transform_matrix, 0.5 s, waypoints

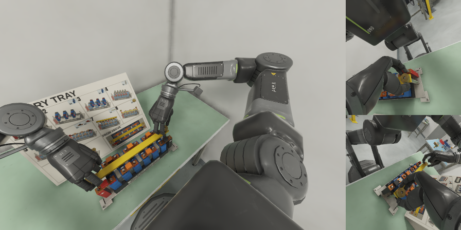R 316 -237 123, 0 0 -100, -35 94 -1, 32, tips 15 24 124, 24 71 126, 6 71 125, -9 40 59, -22 40 53. L 315 58 123, 0 0 -100, 96 28 0, 32, tips 16 -23 124, 25 -70 125, 6 -70 125, -9 -39 59, -21 -39 53. Base. Head -42 45. Camera 86 -56 529, 48 -47 -74, -67 -74 5
right matrix: -0.935 -0.354 0.003 0.316 -0.354 0.935 -0.005 -0.237 -0.001 -0.006 -1.000 0.123; gripper: 0.032; thumb: 0.015 0.024 0.124; index: 0.024 0.071 0.126; middle: 0.006 0.071 0.125; ring: -0.009 0.040 0.059; little: -0.022 0.040 0.053
left matrix: -0.284 0.959 -0.001 0.315 0.959 0.284 0.002 0.058 0.002 0.000 -1.000 0.123; gripper: 0.032; thumb: 0.016 -0.023 0.124; index: 0.025 -0.070 0.125; middle: 0.006 -0.070 0.125; ring: -0.009 -0.039 0.059; little: -0.021 -0.039 0.053
base: 0.000 0.000 0.000
head: -0.732 0.787

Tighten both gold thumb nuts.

right matrix: -0.131 -0.991 -0.003 0.315 -0.991 0.131 0.000 -0.237 0.001 0.003 -1.000 0.123; gripper: 0.023; thumb: 0.015 0.029 0.124; index: 0.024 0.062 0.125; middle: 0.006 0.066 0.125; ring: -0.010 0.041 0.066; little: -0.021 0.039 0.059
left matrix: -0.967 0.255 0.000 0.315 0.255 0.967 0.003 0.058 0.001 0.003 -1.000 0.122; gripper: 0.025; thumb: 0.015 -0.028 0.124; index: 0.024 -0.065 0.125; middle: 0.006 -0.066 0.125; ring: -0.010 -0.040 0.066; little: -0.021 -0.039 0.059
head: -0.729 0.787
